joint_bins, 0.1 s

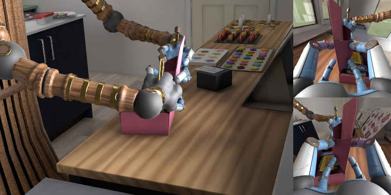R joints 41 53 -80 56 136 -81 38, 732 -97 970, -15 98 -15, 65 -2 -76, 71, tips 0 -46 179, 44 0 179, 0 45 179, -45 0 178. L joints 72 43 -98 93 125 -46 54, 686 97 968, 31 -94 -15, -57 -31 76, 72, tips 0 46 179, 45 0 179, 0 -45 179, -44 0 179. Torso joints 418. Base. Camera 1202 -1338 1411, -38 86 -34, 92 39 -5

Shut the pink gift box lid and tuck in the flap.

128 128 128 128 128 128 128 93 128 128 128 128 128 128 128 128 128 128 128 128 128 128 128 128 128 128 128 93 128 127 128 128 128 128 128 128 128 128 128 128 128 128 128 128
